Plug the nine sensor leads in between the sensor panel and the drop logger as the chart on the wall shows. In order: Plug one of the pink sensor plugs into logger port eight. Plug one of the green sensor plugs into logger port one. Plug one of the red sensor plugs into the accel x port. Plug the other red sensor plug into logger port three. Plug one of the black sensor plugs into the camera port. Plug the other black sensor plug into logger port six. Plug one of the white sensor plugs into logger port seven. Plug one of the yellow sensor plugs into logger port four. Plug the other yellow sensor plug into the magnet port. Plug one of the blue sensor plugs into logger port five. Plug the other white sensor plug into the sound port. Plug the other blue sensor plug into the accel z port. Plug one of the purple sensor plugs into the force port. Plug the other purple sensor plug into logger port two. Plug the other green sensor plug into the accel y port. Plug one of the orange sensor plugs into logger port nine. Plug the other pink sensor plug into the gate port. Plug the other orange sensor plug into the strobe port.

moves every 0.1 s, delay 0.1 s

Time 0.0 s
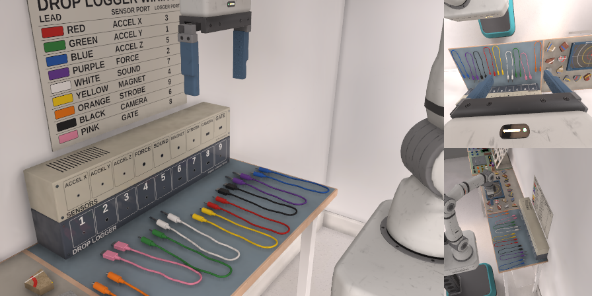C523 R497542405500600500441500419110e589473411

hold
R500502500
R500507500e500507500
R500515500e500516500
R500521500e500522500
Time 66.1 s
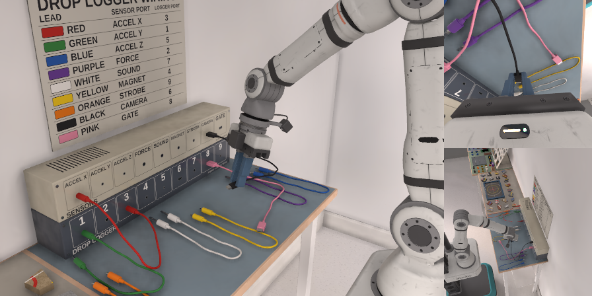C523 R506616468474596490537500407015e579507423

R479495504499537506500
R479495505500536509500
R479495506501536511500
R479498508502534511500
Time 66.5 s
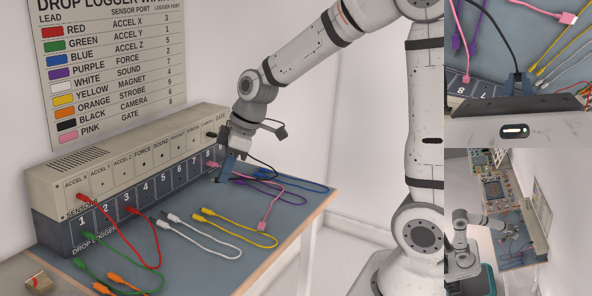C523 R498614470465593506486501401015e580507420

R478502511503531510500
R473510514503525508500
R471516517502519506500
R474519517501512503500
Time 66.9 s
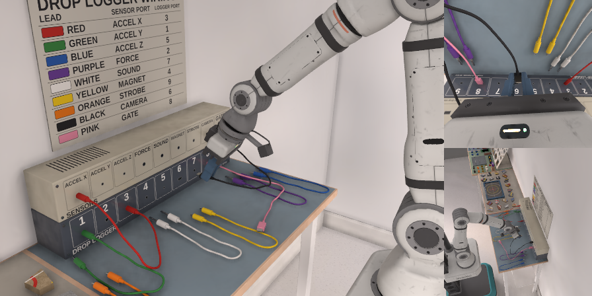C523 R488616475459588525448501415015e573508423

R481517514501507501500
R490511508
R496504503500501500500
hold
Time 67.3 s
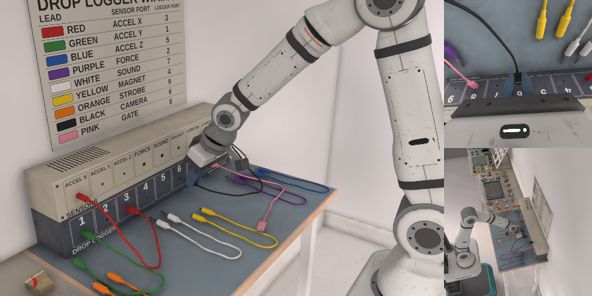C523 R481622480460587530441501419015e566511427

hold
hold
R497500503
R494500505
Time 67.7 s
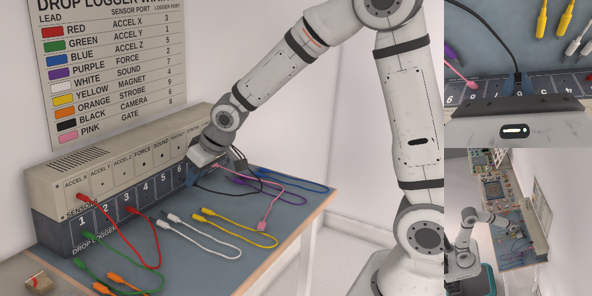C523 R481622480460587530441500420015e565511427

R494500505
R496499504
R498499503
R498499502
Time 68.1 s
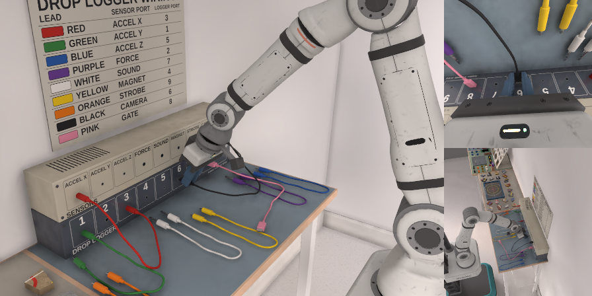C523 R479622482461587529441500419015e564512429

R497499502
R497500503
hold
hold
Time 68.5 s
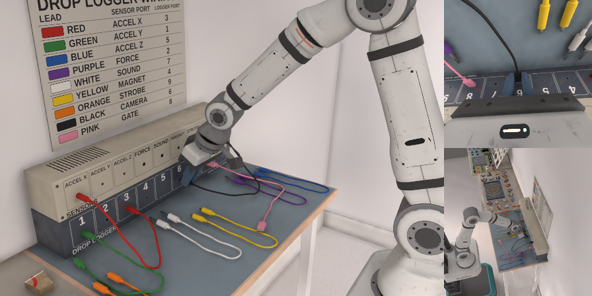C523 R478622482461587529441500419015e563512429

hold
R496500504
R493500506
R491500507
R491500508
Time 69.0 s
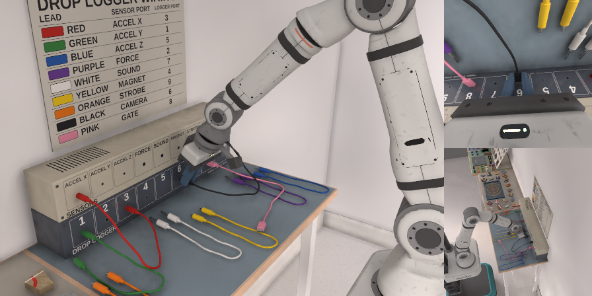C523 R478622482461588529441500419015e563512429

R493500506
hold
R497501503
R499501501
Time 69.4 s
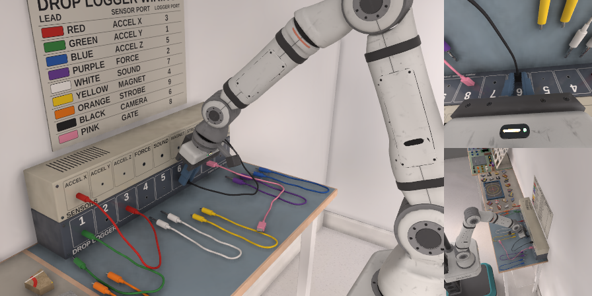C523 R477622483462588528441500420015e562512430

R500501501
hold
R500500501
hold
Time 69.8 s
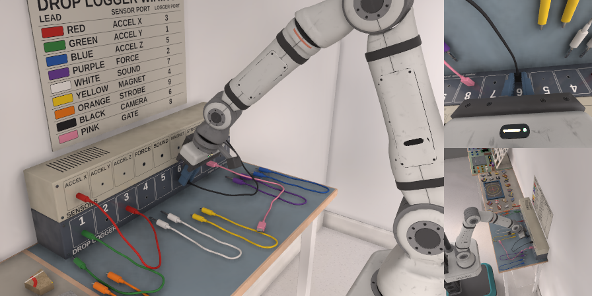C523 R477622483461587529441500420015e562512429

hold
R498500502
R497500503
R495500505
R493500506
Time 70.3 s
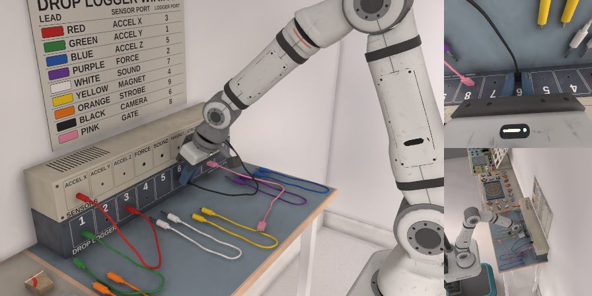C523 R477622483461588529441500419015e562512430

hold
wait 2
R496501504
R498501502
R499501501
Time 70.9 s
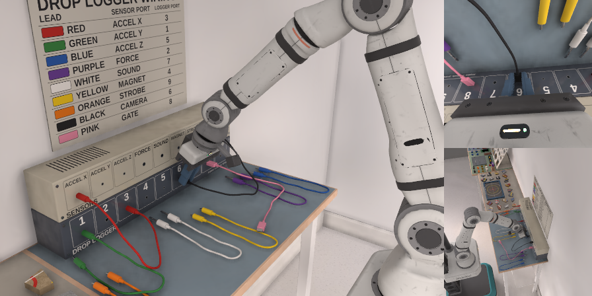C523 R477622483461588529441500419015e562512429

hold
hold
R500501500
R501501500
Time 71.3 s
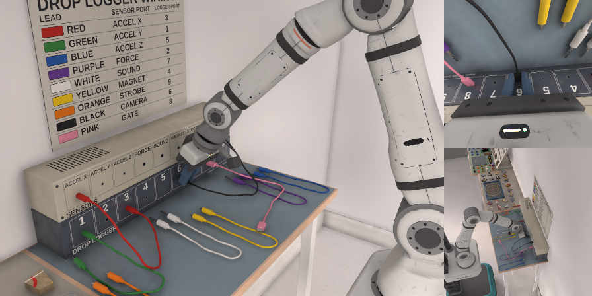C523 R477622483461587529441500420015e562512429

hold
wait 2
R499501501500500500514
R497501502500500500512
hold
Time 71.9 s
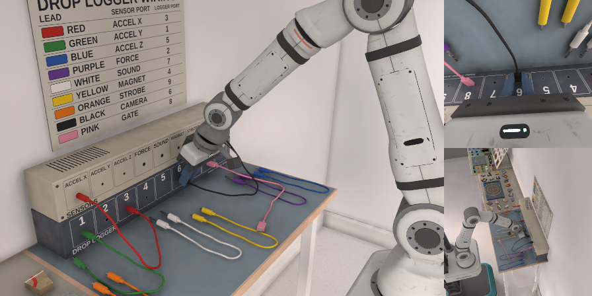C523 R477622483460587530441500419015e562512429

hold
hold
hold
hold
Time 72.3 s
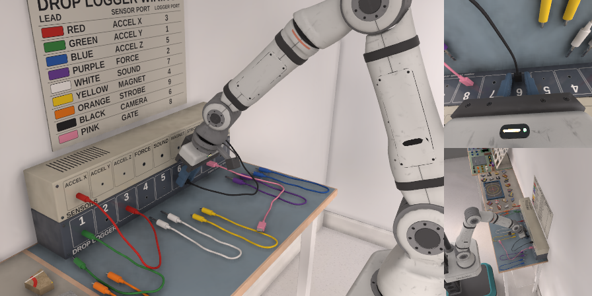C523 R477622483460587530441500419027e562513430

R504486498
R508471495500500500503
R513452491
R515442488
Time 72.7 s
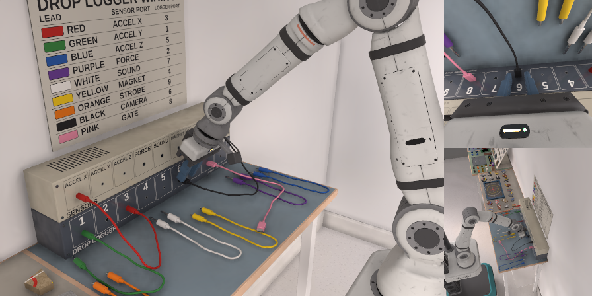C523 R479615482460587530441500419028e569510425

R515437485500500500495
R513440482
R504455477500501500500
R495471473501501501506
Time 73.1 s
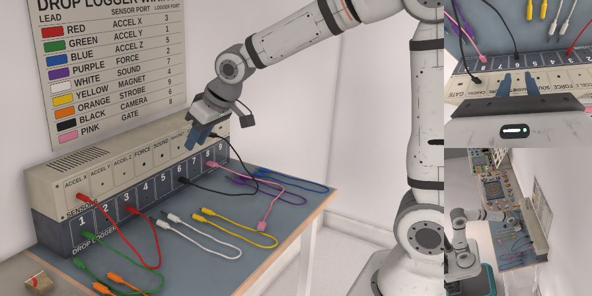C523 R484593477460587530441500420029e582506417

R490488475
R489497479
R486506478500501501500
R483514474
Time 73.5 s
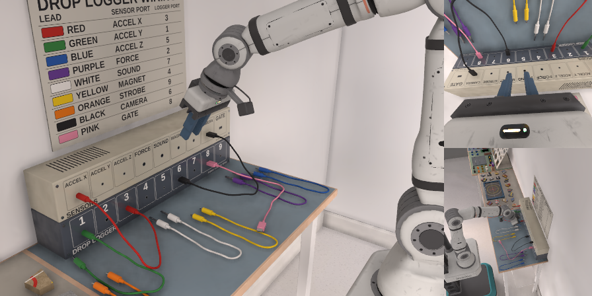C523 R481585467459586531440501420025e586506414

R484530474501501501500
R487545478
R489558483
R491561487
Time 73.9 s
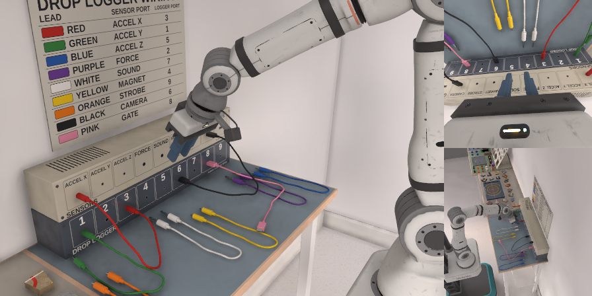C523 R474600456459585533438501421025e576507416

R494552490
R497536493
R500517496
R500506499
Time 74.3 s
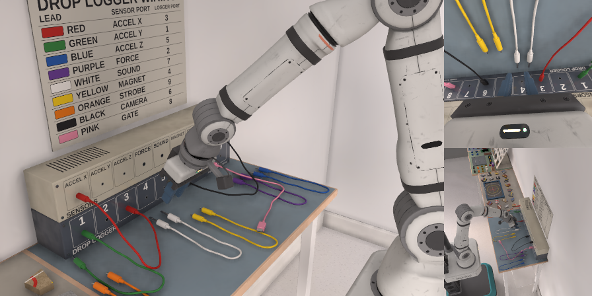C523 R472618453459585533439501421025e566509417

hold
hold
hold
hold
R502507501499503499500
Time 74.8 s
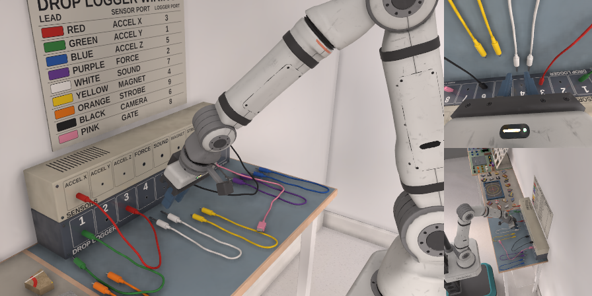C523 R472619452459585533439501421025e565510417

R504514501498505497500
R504520501497505497500
R503519501498504498500
R503518501
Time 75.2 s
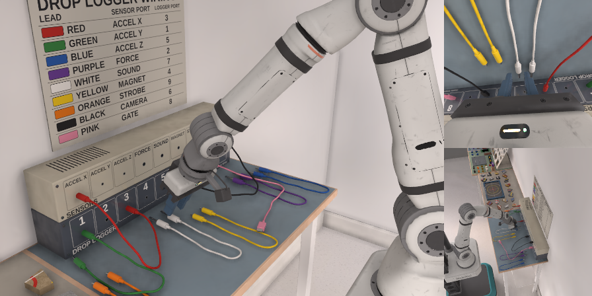C523 R473625453463587532434500425025e562511418

R501514499
R501508499
hold
hold
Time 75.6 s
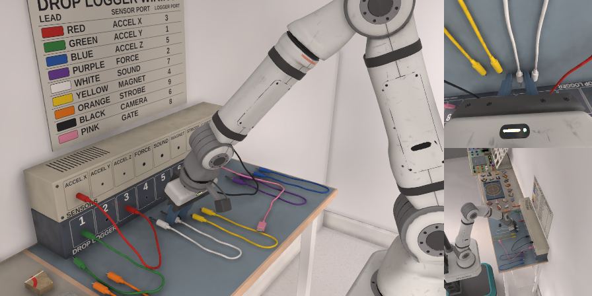C523 R473630453464587533433500426025e558512419

R500500500500500500475
hold
hold
hold
hold
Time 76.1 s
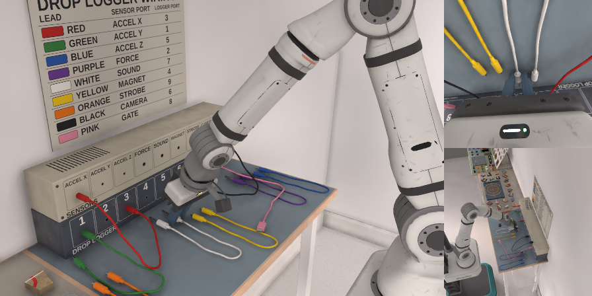C523 R473630453464587533433500426012e558512419

hold
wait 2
R502487498
R505472496
R506452495500502500500
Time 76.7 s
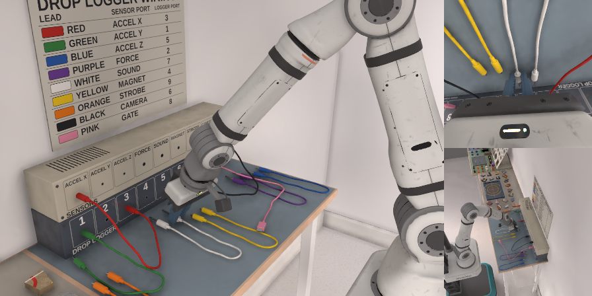C523 R474627452464587533433500426012e563511418

R504440496500504500500
R497432500501507501500
R489430506501510501500
R481432512502512501500
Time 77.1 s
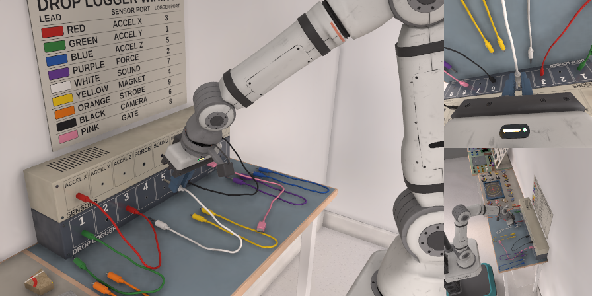C523 R474602451466587536428500430012e575507415

R478433516502514502500
R478434516503514502500
R478434515503513502500
R479434514503511501500
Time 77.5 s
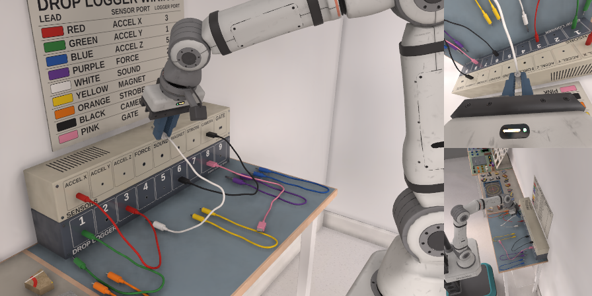C523 R466574457471585544416500445012e571508415

R481434514502509501500
R483435512502508501500
R484437511502506501500
R485438509502505501500
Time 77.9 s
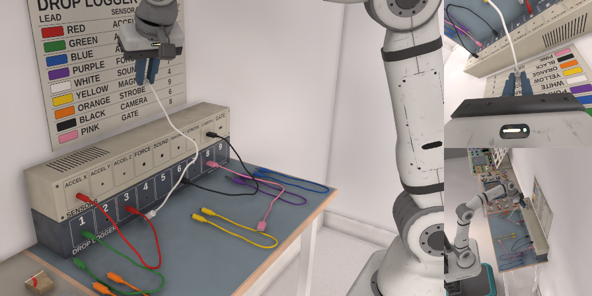C523 R459551462476584548411500455012e564510416

R489439507501505501500
R499445501501505500500
R509454495501505500500
R519465490501506500500
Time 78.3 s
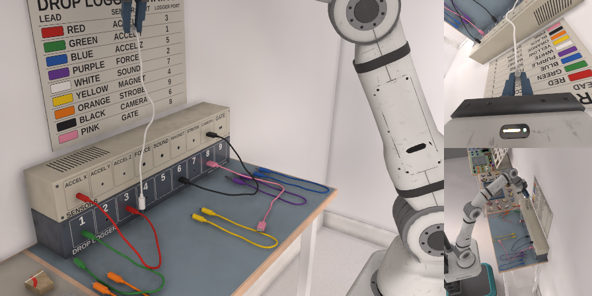C523 R456524464479583551408500462012e550516419

R524474487501506500500
R526482485500505500500
R528487484500505500500
R530493484500506500500
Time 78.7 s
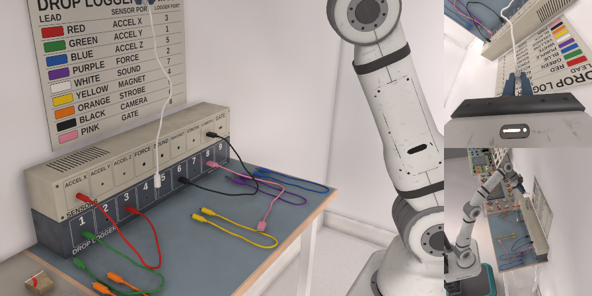C523 R464514459482583553405500468012e553514417

R530499482500506500500
R530504482500506500500
R530508483500505499500
R529511483499505499500
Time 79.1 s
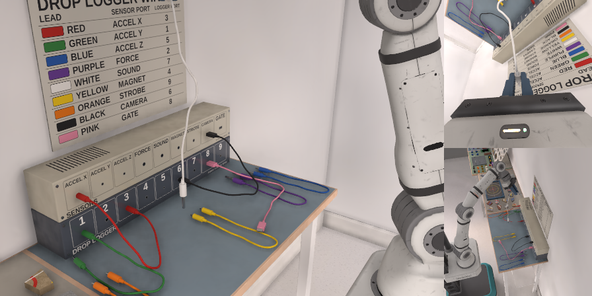C523 R476513452486582555403500476012e566510413

R528513483499505500500
R527515484500505500500
R527517484500505500500
R527521485499505500500
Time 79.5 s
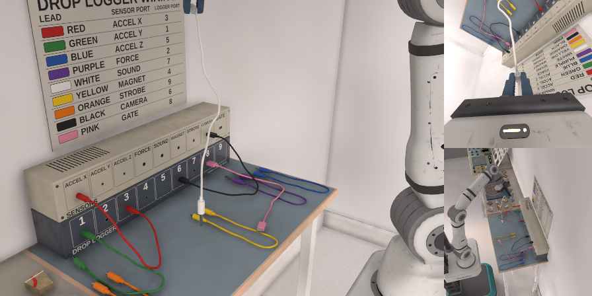C523 R489520444491582556401500484012e582506411

R526524486499505500500
R520526491
R512526497
R506525503
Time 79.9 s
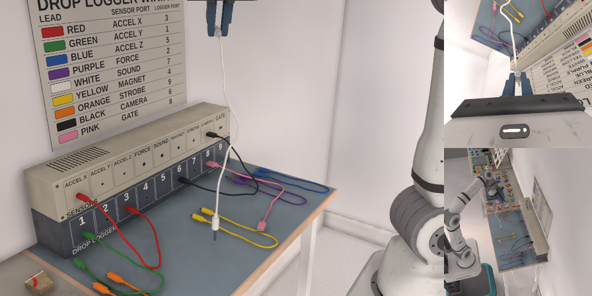C523 R498530439494583556401500489012e593506411

R505526508500499499500
R509534519500494500500
R514542531500489500500
R520546540499484500500
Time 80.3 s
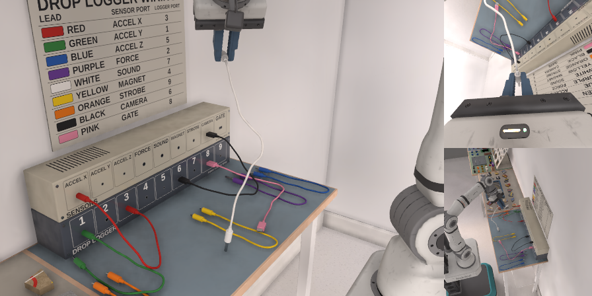C523 R501543444491583556401500484012e601506411

R521548544500482500500
R522549546500481500500
R519550546500481500500
R511554543500481500500
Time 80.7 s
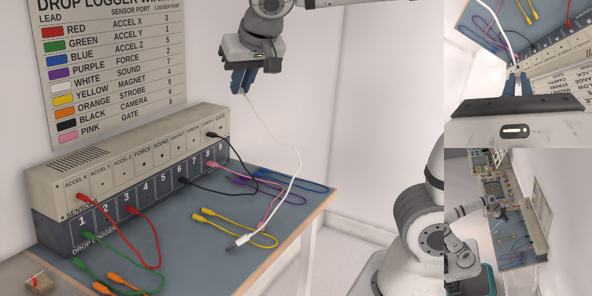C523 R509560460480583552407500463012e611507406

R501559538501481500500
R489562532501481500500
R480563526501482501500
R475564522500483501500
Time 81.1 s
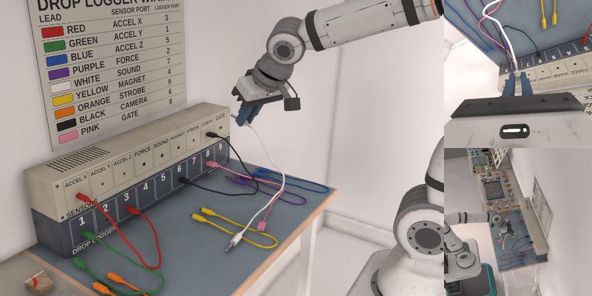C523 R510587477465583543422500437012e601506406

R474563519500483500500
R474559518501485500500
R475553517501488500500
R480541515500493500500
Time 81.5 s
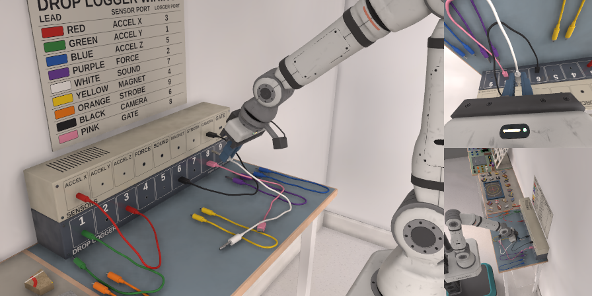C523 R499612484457583535438500422012e581507421

R485529512
R491514507
hold
hold
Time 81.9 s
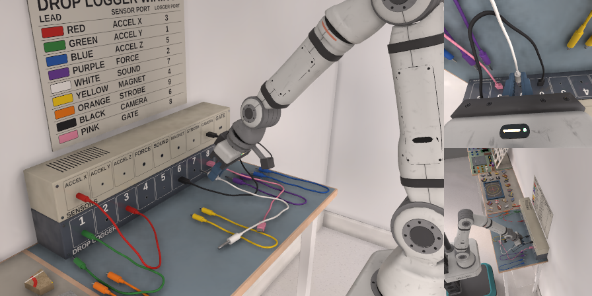C523 R494622489455583533441500419012e573509427

hold
hold
R495501503
R490502506
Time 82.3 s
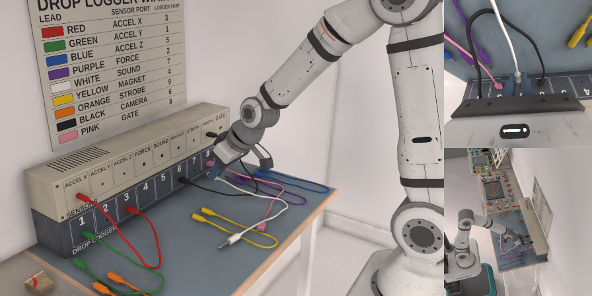C523 R494622489455583533441500419012e573509427

R490502506
R494500503
R497498502
R496499503
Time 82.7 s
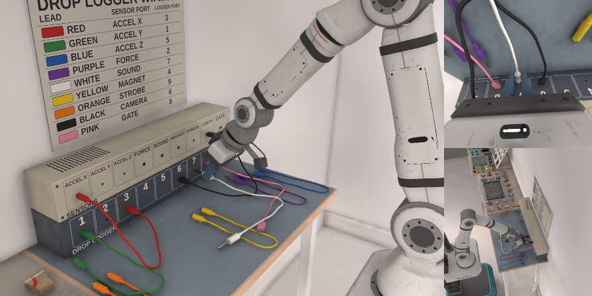C523 R491623491455583533441500419012e570510429

R496500503
R495499503501500501500
R497498502
hold
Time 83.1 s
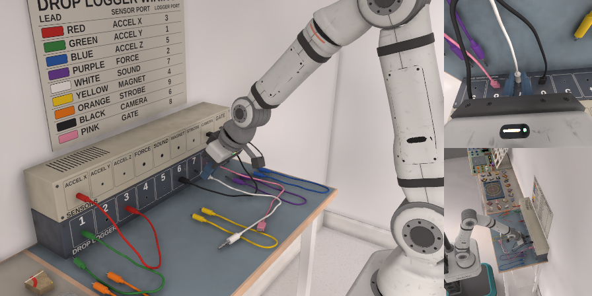C523 R490623492455583533441500419012e569511430

hold
R496499503
R493499505
R490499506
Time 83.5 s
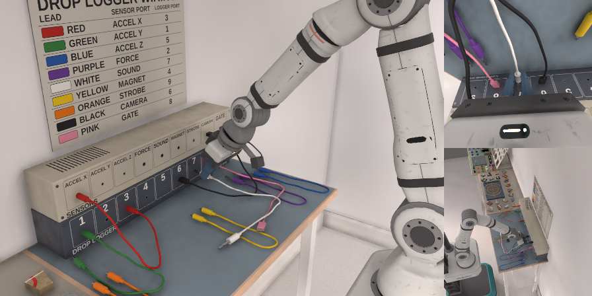C523 R489623492456583533441500419012e568511431

R488499508
R487500509
R486500510
R484500511
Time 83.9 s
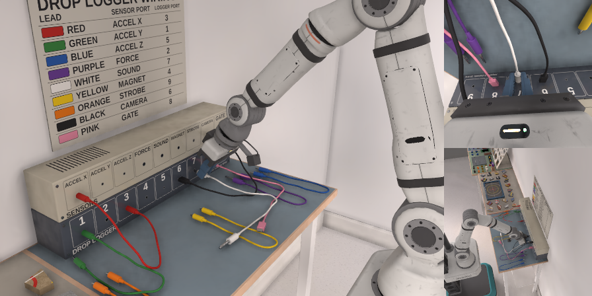C523 R488623493457584532441500419012e567512432

R482500513
hold
hold
R495502503
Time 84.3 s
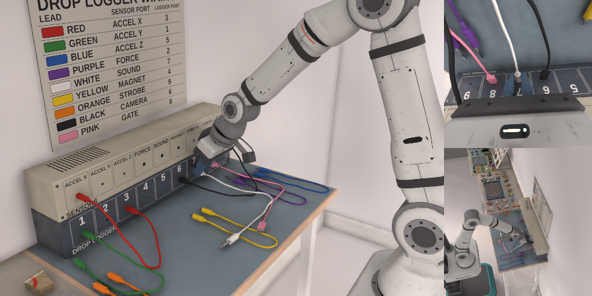C523 R485622495457585532441500419012e565512433

R499502500
R500502500
hold
R500502500
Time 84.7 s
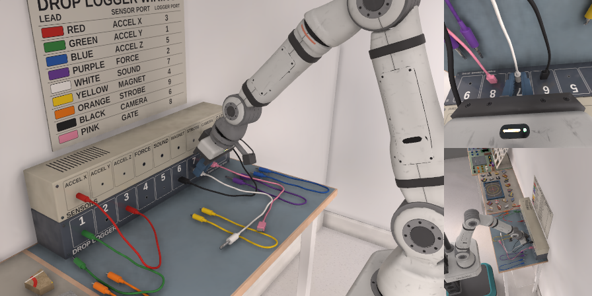C523 R485622495455583533441500419012e566512433

hold
hold
R498502502
R495502503
R492502505
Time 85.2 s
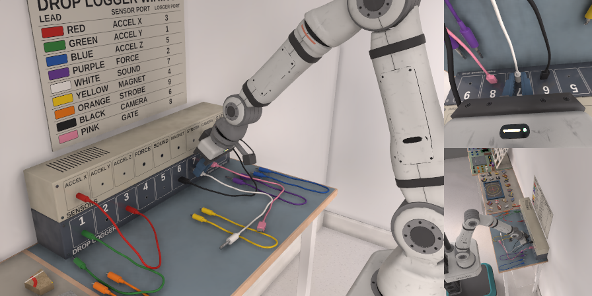C523 R485622495455583533441500419012e566512433

R490502507
hold
hold
hold
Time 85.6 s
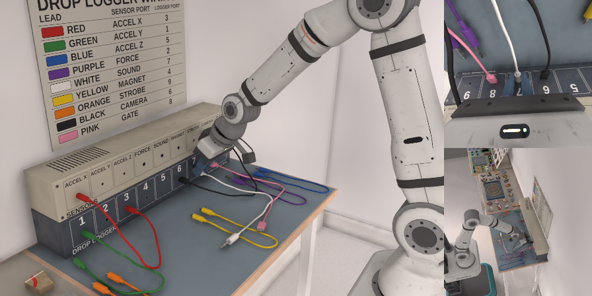C523 R485622495456584532441500419012e565512433

R494502504
R498503501
R499503501
hold
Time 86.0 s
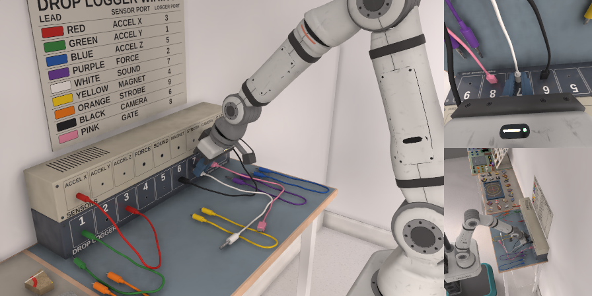C523 R485622495455583533441500419012e566512433

hold
R500502500
R501502499
hold
